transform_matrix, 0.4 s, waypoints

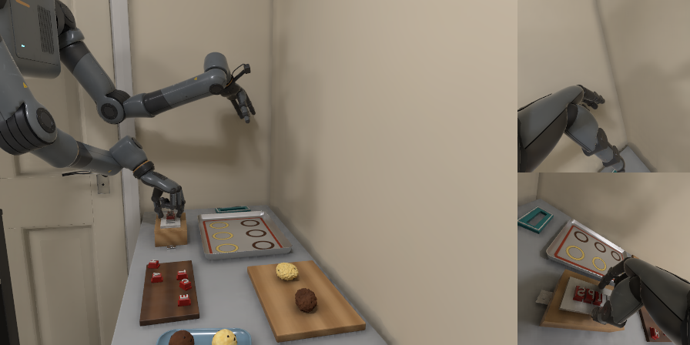R 404 107 75, 4 -1 -100, 97 -23 4, 22, tips 17 19 124, 26 71 125, 6 44 74, -13 40 66. L 658 322 353, 41 7 -91, -17 -97 -15, 96, tips 17 13 122, 29 -106 123, 6 -107 125, -18 -107 121. Camera 548 -963 418, 11 97 -20, 99 -11 1
right matrix: 0.228 0.973 0.036 0.404 0.974 -0.228 -0.015 0.107 -0.006 0.038 -0.999 0.075; gripper: 0.022; thumb: 0.017 0.019 0.124; index: 0.026 0.071 0.125; middle: 0.006 0.044 0.074; ring: -0.013 0.040 0.066
left matrix: 0.898 -0.168 0.406 0.658 -0.214 -0.974 0.072 0.322 0.384 -0.152 -0.911 0.353; gripper: 0.096; thumb: 0.017 0.013 0.122; index: 0.029 -0.106 0.123; middle: 0.006 -0.107 0.125; ring: -0.018 -0.107 0.121

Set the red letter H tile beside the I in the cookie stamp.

right matrix: 0.253 0.966 0.048 0.401 0.967 -0.253 0.003 0.077 0.015 0.046 -0.999 0.108; gripper: 0.019; thumb: 0.017 0.022 0.124; index: 0.025 0.070 0.125; middle: 0.006 0.044 0.075
left matrix: 0.898 -0.168 0.406 0.658 -0.215 -0.974 0.072 0.322 0.384 -0.152 -0.911 0.353; index: 0.029 -0.106 0.124
